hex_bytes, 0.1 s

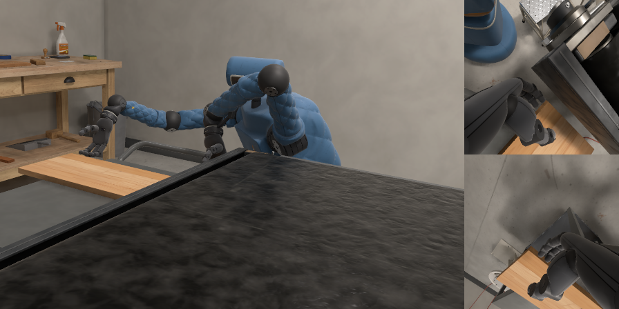R -522 470 1775, -41 11 -90, 6 99 10, 57, tips 17 10 124, 27 83 125, 6 84 125, -16 84 121. L -41 468 1509, -32 39 -86, -50 -84 -20, 57, tips 17 -10 124, 27 -83 125, 6 -84 125, -16 -84 121. Camera 1249, 2 26 96, 100 -6 0

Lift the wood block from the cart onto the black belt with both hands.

7F88747F08AF7FC7FC6938008008008008008008008008008008008007D77A682E7BC81F7FF693800800800800800800800800800800800800
